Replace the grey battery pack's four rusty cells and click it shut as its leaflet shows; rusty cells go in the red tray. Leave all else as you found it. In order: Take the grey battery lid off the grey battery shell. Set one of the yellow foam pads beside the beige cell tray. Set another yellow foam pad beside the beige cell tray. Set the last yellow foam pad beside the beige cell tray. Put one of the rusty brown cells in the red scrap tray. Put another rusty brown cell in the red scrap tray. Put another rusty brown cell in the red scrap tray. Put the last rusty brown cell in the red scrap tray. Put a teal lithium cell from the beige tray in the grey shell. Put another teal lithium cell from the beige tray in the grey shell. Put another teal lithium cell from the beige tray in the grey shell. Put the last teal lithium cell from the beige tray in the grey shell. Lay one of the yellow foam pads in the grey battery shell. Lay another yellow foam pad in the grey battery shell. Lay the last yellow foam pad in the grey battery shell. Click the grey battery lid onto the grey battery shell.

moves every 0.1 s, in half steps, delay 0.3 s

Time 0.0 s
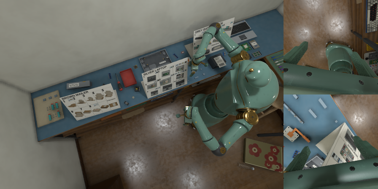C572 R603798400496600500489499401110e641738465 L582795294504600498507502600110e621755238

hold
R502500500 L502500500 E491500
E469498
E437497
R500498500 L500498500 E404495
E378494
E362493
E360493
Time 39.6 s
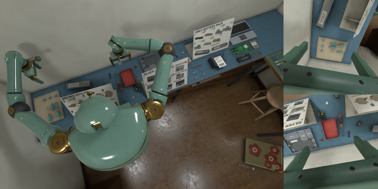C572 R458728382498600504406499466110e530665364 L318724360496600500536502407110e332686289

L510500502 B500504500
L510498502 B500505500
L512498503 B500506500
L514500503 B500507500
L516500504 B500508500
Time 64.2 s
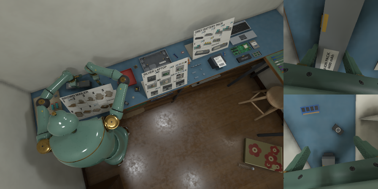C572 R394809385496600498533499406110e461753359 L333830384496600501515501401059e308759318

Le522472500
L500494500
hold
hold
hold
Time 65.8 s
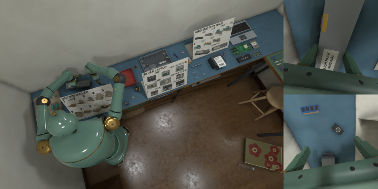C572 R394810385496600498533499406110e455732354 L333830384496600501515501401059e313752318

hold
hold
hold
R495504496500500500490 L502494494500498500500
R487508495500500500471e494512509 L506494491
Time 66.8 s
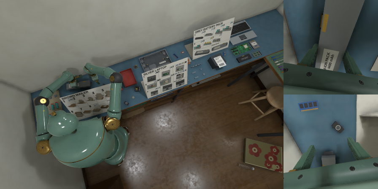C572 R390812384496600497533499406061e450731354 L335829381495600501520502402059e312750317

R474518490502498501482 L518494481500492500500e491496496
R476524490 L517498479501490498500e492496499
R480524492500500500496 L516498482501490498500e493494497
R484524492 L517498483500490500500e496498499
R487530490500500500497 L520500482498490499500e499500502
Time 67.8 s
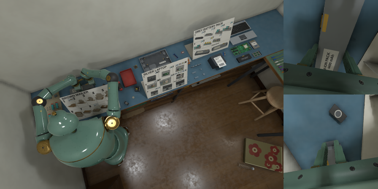C572 R379827381497600497534499406017e441741359 L344831373496600500536502407059e309748316

R501504498500500500503
R501498498500500500503
R501498498500500500496 L501498498
R501498498
hold
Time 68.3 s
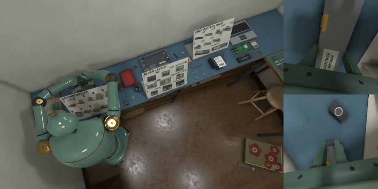C572 R378829380497600497533499406020e440743359 L344832372496600500537502407059e308749316

hold
R497502497
R493506497
R489510496
R490514494
R494516493
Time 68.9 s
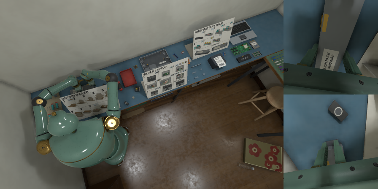C572 R378830380497600497534499406016e439743359 L344832372496600500537502407059e308749316

R498518495
R501520498
R500522500
R500518500
R500512500
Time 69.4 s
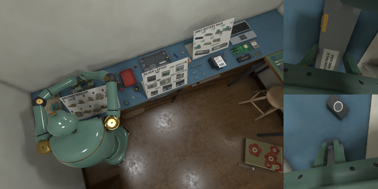C572 R376835379497600497534499406016e437746360 L344832372496600500537502407059e308749316

R502510501
R503510499
R503510499
R503514499
R503518497
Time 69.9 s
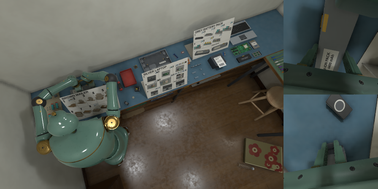C572 R376838379497600498534499406016e437748360 L344832372496600500537502407059e308750316

R503520497
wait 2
L500496500
L500494500e496504500
L501492498e492506499
L501490498e494504500
L502488501
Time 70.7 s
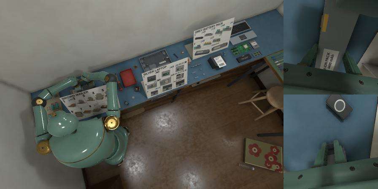C572 R376838379496600498534499406016e437749361 L344832372496600500537502407059e307750316

L501488503
L501488503
L501488503
hold
hold
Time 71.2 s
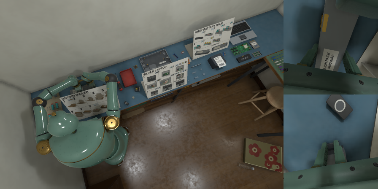C572 R376838379495600498534499406016e437749361 L344831372495600500537502407059e307751316

hold
L499488502501500496500
R501522496 L501488503502500494500
L502488501503500493500
L502496501503500493500
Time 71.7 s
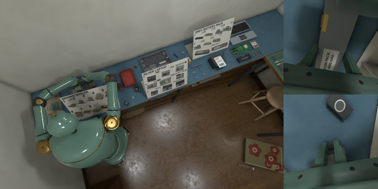C572 R376838379495600497534499406016e438749361 L344830372495600500537502407059e307751316

L502496501503500493500
hold
L500496500
L500496500501502496500
hold
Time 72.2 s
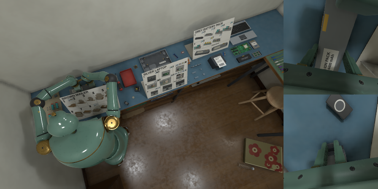C572 R376838379496600498534499406016e437748360 L344829372499600501538502407059e305750315

hold
L500496500501502496500
L500492500502502494500
L499488502503502493500
L497486501505502493500
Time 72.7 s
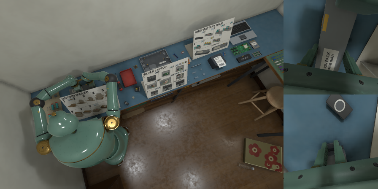C572 R376838379496600498534499406016e437748360 L344829372500600502538502407059e304750315

L497484501505500493500
L496482500505500493500
L496482500
L494482500501502498500
L492482499
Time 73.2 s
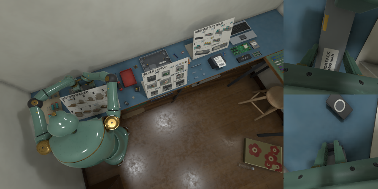C572 R376838379495600498533499406016e437749361 L345826372505600505538503407060e301749314

L491482501
L491484501
L490488498
L490490498
hold
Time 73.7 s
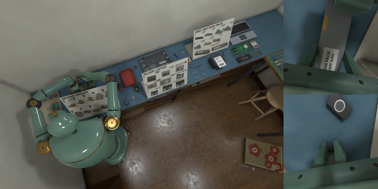C572 R376838379496600498534499406016e437749360 L345823372506600504538502407059e300748313

hold
hold
hold
R501518498 L494500500
R501516498 L493496497
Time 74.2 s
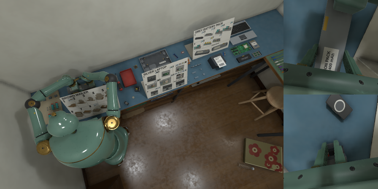C572 R376838379496600498533499406016e437748360 L344821372506600506537503407059e299747313

R501510498 L487492495
R503504497 L481488493
R505500498 L478488491
R505494498 L478490491499500504500
R506490500 L479496494501500498500
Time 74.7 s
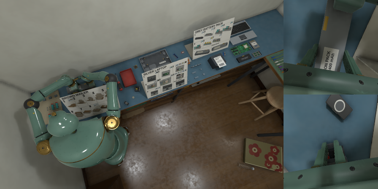C572 R376838379496600498534499406016e437748360 L343819371508600506537503407059e297745311

R506488502 L484496496504500491500
R504490501 L487498495505500487500
R504492501500500500506 L487498495506500485500e465506480
R506484502 L486498492506500485500
R511474504500500500508 L486496492506500485500
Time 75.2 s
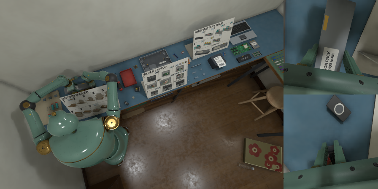C572 R377836380497600497534499406016e438747360 L338818370513599508537503407059e290746308

R519462505 L485496494506500485500
R529450509500500500506 L485496494506502485500
R528446511 L489496496505502487500
R525448508500500500505 L493498495504500491500
R525450508
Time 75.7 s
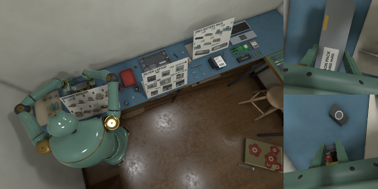C572 R382827381496600498534499406030e443742359 L334817369527595513537503407059e280749302

R524448510500500500506
R526446510
R526448510500500500503
R523458507
R517470505
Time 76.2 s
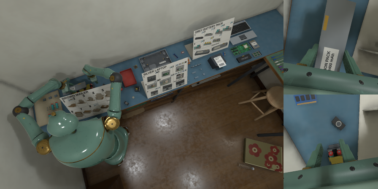C572 R389813384496600498534499406041e451734356 L333817368531594515537502407059e278750300

R510484502499500497500
hold
hold
hold
L496498499500494500500
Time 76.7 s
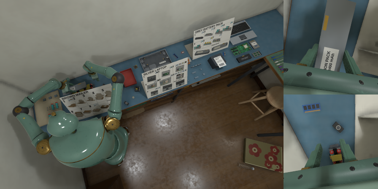C572 R393806385497600497534499406044e453731354 L333817368531594515537502407059e278750300

L491500496500486500500
L483500493497478501500
L475502492497472503500
L473502492497470501500
L474498490497470501500e491474484
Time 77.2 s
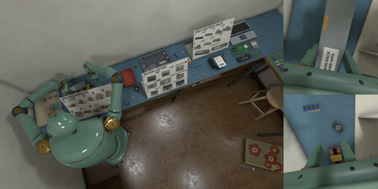C572 R393806385497600497534499406044e453731354 L330817368528594518549502413059e276749299

Re499498497 L475498488497468503500
L474498490497468503500
L476498490497470501500
L476502490497470501500
L476502490497470503500
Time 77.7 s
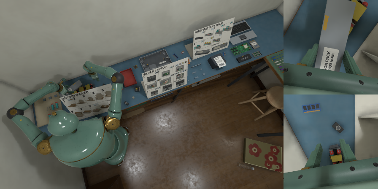C572 R393806385497600497534499406044e453731353 L322817364520595523573501432059e274742295

R500500500 L476498490497470503500
L475500488497470503500
L474500490497468501500e491500490
L475502492497468501500e487510490
L478504491497470503500e491508494
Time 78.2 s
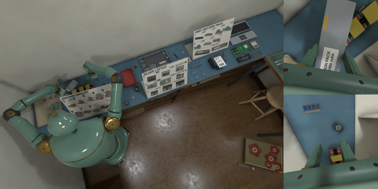C572 R393806385497600497534499406044e453731353 L315818361511596525590501456059e274737292

L480506492497470503500
L481506493499470502500e495502496
L482506491500470500500e491508494
L482508491500468500500e495504496
L481512493500468500500e494506498
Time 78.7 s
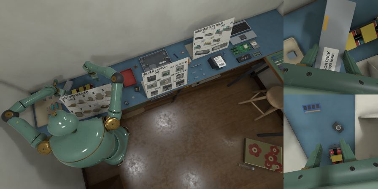C572 R393806386497600497534499406044e453731353 L310819359503597525598502482059e272739290

L483512493500470500500e494510498
L484510492500470500500e497506501
L484512492500470500500e497510501
L484510492500468500500e496514500
L486512492500470500500
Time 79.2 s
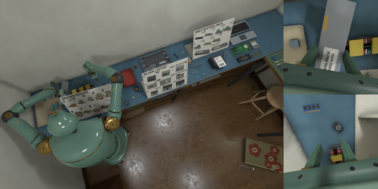C572 R393806385497600497534499406044e453731353 L306823357496597525599501512059e270741289

L490508494500476500500
L496506494500482500500
L499502497
hold
hold
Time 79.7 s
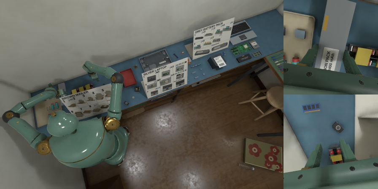C572 R393806386497600497534499406044e453731353 L303826355490597523593501537059e270742290

hold
L498502499
L496508499499500502500
L496514499
L496516499e495520502
L497518497e488528497
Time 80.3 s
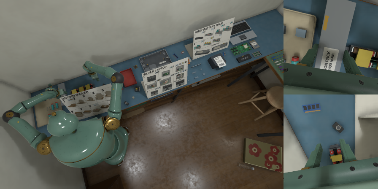C572 R393806385497600497534499406044e453731353 L302827355489597522593502537059e270743290

L498520495500498500500e490526498
L499518497
L501516498
L503514497
L503510499
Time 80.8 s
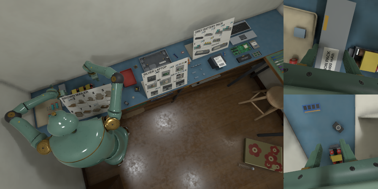C572 R393806385497600497534499406044e453731353 L302832354489597522592502538059e268748290

L503508499
L501506498
L501506498
hold
hold
